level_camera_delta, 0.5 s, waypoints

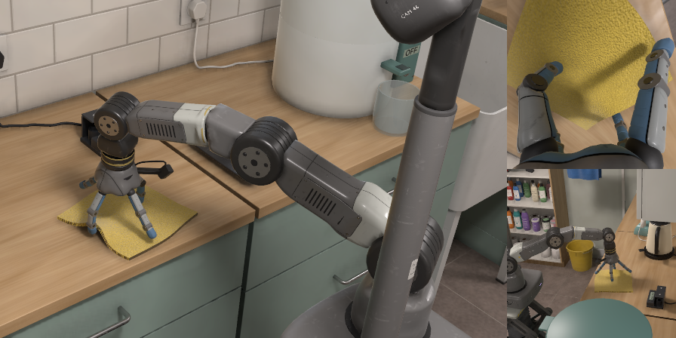R -165 957 1300, -2 99 12, -63 8 -77, 105, tips 0 -59 124, 94 0 111, 0 60 124, -94 0 111. Camera 986, 5 54 84, 100 -10 0

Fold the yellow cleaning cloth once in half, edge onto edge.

R496498496499497501478t500511499i502500498m500488500r498500498
